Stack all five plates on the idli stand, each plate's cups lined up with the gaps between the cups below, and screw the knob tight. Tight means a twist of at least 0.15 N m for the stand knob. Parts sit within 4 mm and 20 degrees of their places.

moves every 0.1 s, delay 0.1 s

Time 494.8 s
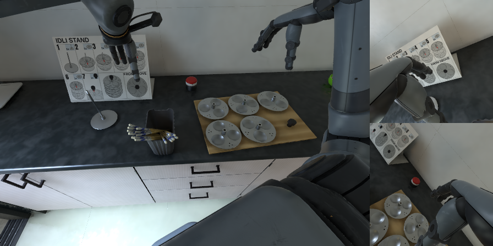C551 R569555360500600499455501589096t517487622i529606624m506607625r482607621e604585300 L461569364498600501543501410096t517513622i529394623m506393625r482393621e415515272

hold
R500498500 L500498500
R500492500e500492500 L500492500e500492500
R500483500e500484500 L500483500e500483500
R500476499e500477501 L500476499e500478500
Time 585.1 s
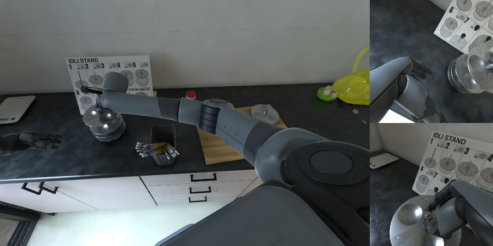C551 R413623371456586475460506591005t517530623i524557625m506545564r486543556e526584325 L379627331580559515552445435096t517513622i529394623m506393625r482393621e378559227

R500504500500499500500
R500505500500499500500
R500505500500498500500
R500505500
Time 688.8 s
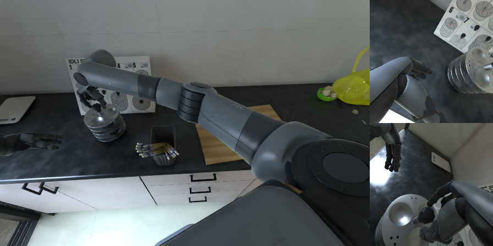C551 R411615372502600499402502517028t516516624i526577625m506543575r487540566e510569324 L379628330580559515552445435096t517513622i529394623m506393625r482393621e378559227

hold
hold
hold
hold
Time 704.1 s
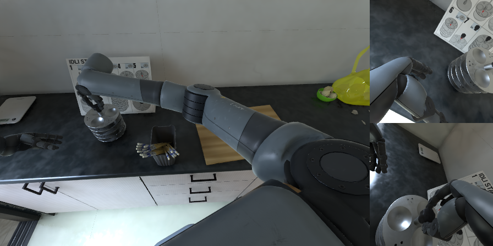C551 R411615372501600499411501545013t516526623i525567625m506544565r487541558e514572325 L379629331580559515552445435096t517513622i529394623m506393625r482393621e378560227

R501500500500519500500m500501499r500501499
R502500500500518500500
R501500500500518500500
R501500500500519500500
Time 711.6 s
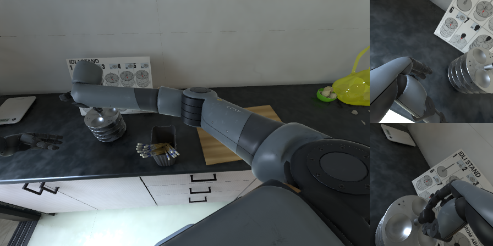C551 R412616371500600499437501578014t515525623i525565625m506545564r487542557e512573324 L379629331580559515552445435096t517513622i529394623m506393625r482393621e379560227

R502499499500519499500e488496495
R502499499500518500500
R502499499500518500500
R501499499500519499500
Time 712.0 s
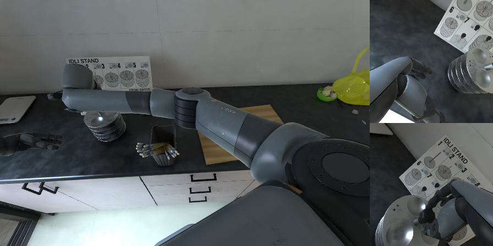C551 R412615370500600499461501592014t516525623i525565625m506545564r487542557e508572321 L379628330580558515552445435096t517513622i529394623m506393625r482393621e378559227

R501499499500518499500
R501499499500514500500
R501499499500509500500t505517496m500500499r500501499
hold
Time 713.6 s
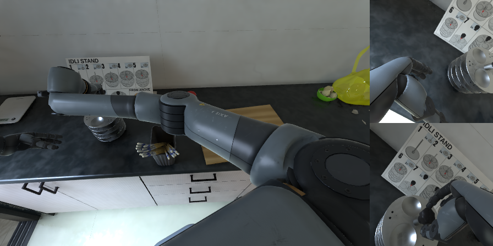C551 R412615369500600499488501599024t517518623i526573625m506544565r487542558e500570316 L379628331580559515552445435096t517513622i529394623m506393625r482393621e378559227

Ri500502500m500500506r500499506
R500500500500497500500m500500505r500499504
R500499500500490500500i500499500m500499504r500500503
R500499501500481500500
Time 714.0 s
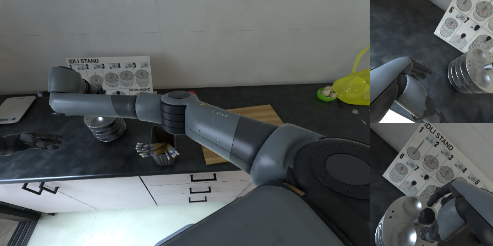C551 R412615369500600499485501599029t517516623i526577625m506544573r487540565e500570316 L379628331580559515552445435096t517513622i529394623m506393625r482393621e378559227

R501500502500472500500r500500501
R501500502500466500500m500500501e527502518
R500500502500463500500
R499500501500462500500
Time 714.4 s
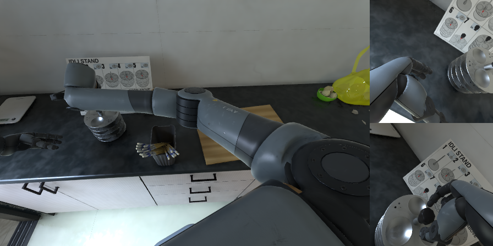C551 R412615371501600499444501583028t517516623i526577625m506544575r487540567e509572322 L379628331580559515552445435096t517513622i529394623m506393625r482393621e378560227

R499500500499463501500
R499499500499463501500
R499500501499462500500
R499499502500465500500
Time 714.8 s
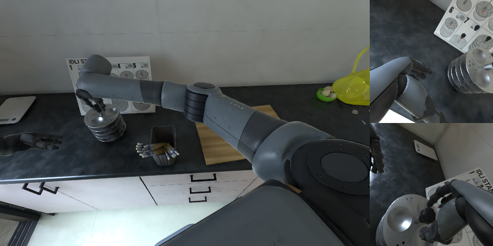C551 R411615372502600499409502541028t517516623i526577625m506544575r487540567e515571326 L379628331580559515552445435096t517513622i529394623m506393625r482393621e378560227

R498499500500473501500
R499499499500482501500
R500499499500491500500
hold
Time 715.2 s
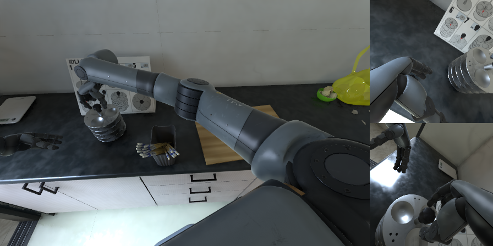C551 R411615373501600500400501507028t517516623i526577625m506544575r487540567e509567324 L379629331580559515552445435096t517513622i529394623m506393625r482393621e378560227

hold
hold
Rt500505500i499496500
hold
Rt500505500i499495500
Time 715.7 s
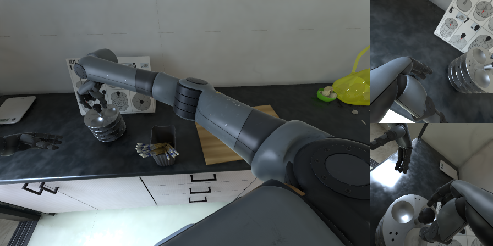C551 R410615373501600500400501506027t517516623i526576625m506544575r487540567e509566324 L379628331580559515552445435096t517513622i529394623m506393625r482393621e378560227

Rt500504500i499495500
Rt500504500
Rt500504500i499495500
Rt500504500i500499500
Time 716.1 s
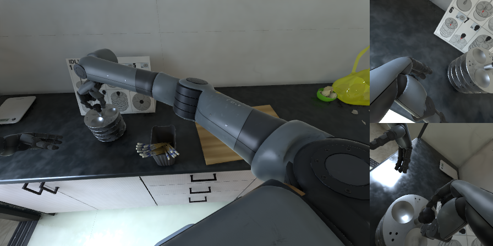C551 R410615373501600500400501506018t517522624i526570625m506544575r487540567e509566324 L379628331580559515552445435096t517513622i529394623m506393625r482393621e378560227

Rt500504500i500501500
Rt500501500i500497500
Rt501507499i499490498m500500498r500500498
Rt501511497i499486496m500500497r500500497
Rt501512497
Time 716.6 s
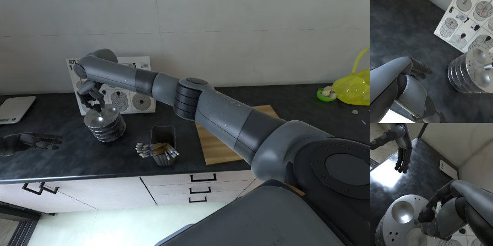C551 R410615373501600500400501506014t517525624i525568625m506544574r487540566e509566324 L379628331580559515552445435096t517513622i529394623m506393625r482393621e378560227

R500500500500501500500t501513497i499486496m500500497r500500497
R501499500500505500500m500500497r500500497
R501499500500509500500t502511497i499489497m500500497r500500497
R501500500500514500500t502509498i499491498m500500497r500500497
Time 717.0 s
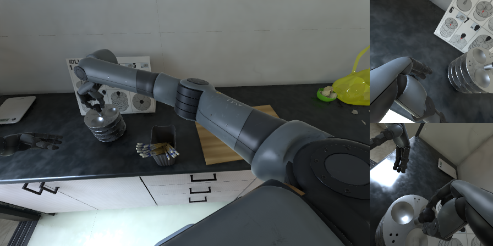C551 R411615372502600500401502511013t515526623i525567625m506544570r487540562e509567324 L379628331580559515552445435096t517513622i529394623m506393625r482393621e378560227

R501499500500517500500t503508498m500500497r500500497e512504506
R501499500500519501500m500500497
R500500500500519501500t503510498i499489497m500500497r500501498
R500500500500519500500t503511498m500500497
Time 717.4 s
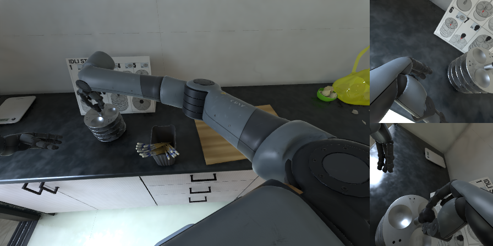C551 R411615372501600499407501536014t516525623i525567625m506544566r487540559e514569326 L379628331580559515552445435096t517513622i529394623m506393625r482393621e378560227

R501500500500518500500i499489497m500501498r500501499
R501500500500518500500r500501499
R501500500500519500500
R501500500500519500500
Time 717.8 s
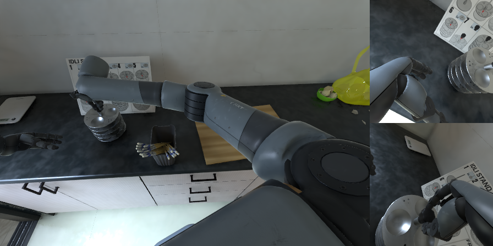C551 R411615372501600499418501557014t516525623i525567625m506545564r487542557e515571326 L379628331580559515552445435096t517513622i529394623m506393625r482393621e378560227

R501500500500518500500
R501500500500518500500
R501500500500519500500e491497495
R501500500500519499500
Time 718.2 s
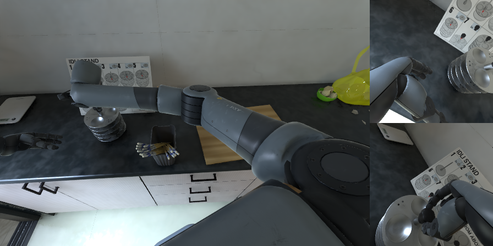C551 R412615371500600499440501580014t516525623i525567625m506545564r487542557e512572325 L379628331580559515552445435096t517513622i529394623m506393625r482393621e378560227

R501500500500518499500
R501500499501518500500
R501500499501519500500
R501500499500519500500
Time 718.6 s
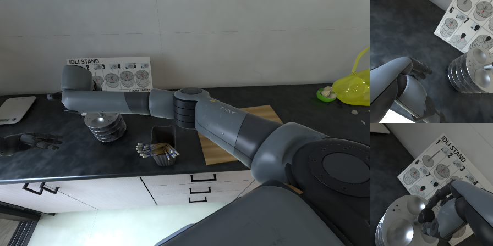C551 R412616370500600499464501593014t516525624i525567625m506545564r487542557e508571322 L379629331580559515552445435096t517513622i529394623m506393625r482393621e378560227

R501500499500517500500
R501500499500513500500
R501500500500509500500
Rt502512497i499489497r500501500
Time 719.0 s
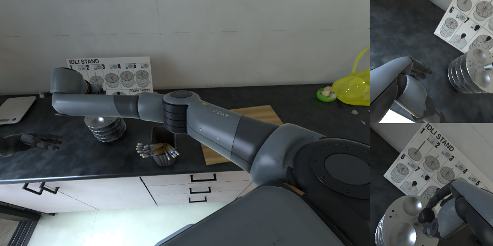C551 R412616369499600499486501599014t516525624i525567625m506545564r487542557e502570317 L379629331580559515552445435096t517513622i529394623m506393625r482393621e378560227

Rt502513497
Ri499488497
hold
Rt502508498i500493498
Rt500501500i500499500
Rt500499500i500501500
Rt500499500i500501500
Rt500498500i500502500
Rt500498500i500503500
Rt501493500i501507500m500499503r500499503
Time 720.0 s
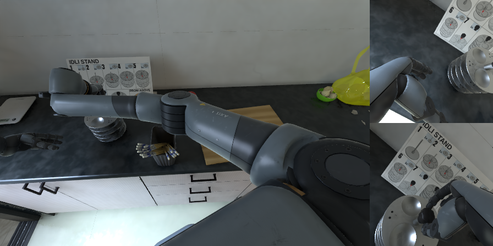C551 R412616369499600499488501599017t516523624i525569625m506545564r486543557e500570316 L379629331580559515552445435096t517513622i529394623m506393625r482393621e378560227

Rt501493500i501507500m500499507r500499505
Rm500499507r500499505
Rt500498500m500500506r500499505
Rm500500504r500499505
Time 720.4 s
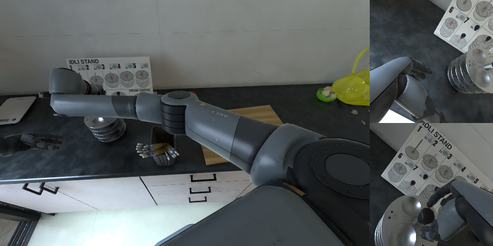C551 R412616369499600499488501599027t517516624i526576625m506544570r487542561e500570316 L379629331580559515552445435096t517513622i529394623m506393625r482393621e378560227

Rm500500503r500499504
R500500500500497500500
R499500500500490500500
R500499501500481500500m500500501
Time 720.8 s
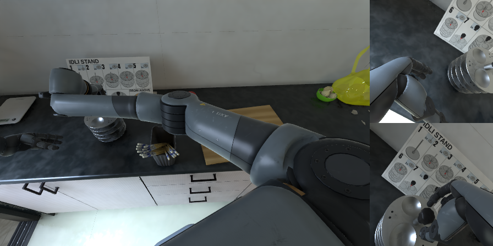C551 R412616369499600499487501599028t517516624i526577625m506543574r487541566e501570316 L379629331580559515552445435096t517513622i529394623m506393625r482393621e378560227

R500499501500472500500e524503519
R500500501500466500500
R500500501500463500500
R499499501500462500500
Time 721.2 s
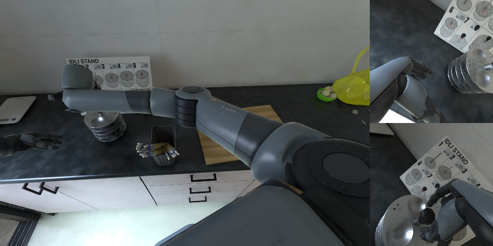C551 R412615370501600499451501587028t517516624i526577625m506543575r487540566e510571323 L379628331580559515552445435096t517513622i529394623m506393625r482393621e378560227

R499500501499463500500
R499500501499463500500
R499499501499463501500
R499499501500466501500
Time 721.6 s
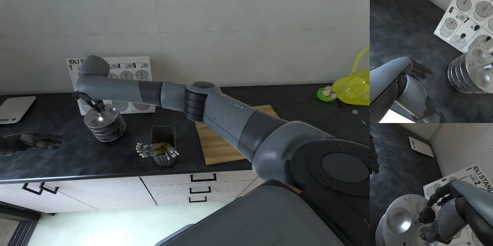C551 R411615372502600499412502547028t517516624i526577625m506543575r487540566e514570326 L379628331580559515552445435096t517513622i529394623m506393625r482393621e378560227

R499499500500473500500
R499499499500481500500
R500499499500491500500
hold
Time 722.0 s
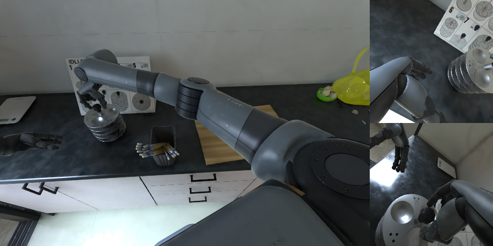C551 R410615373501600500400501508028t517516624i526577625m506543575r487540566e509566324 L379628330580559515552445435096t517513622i529394623m506393625r482393621e378560227

hold
hold
hold
Rt500505500i499495500
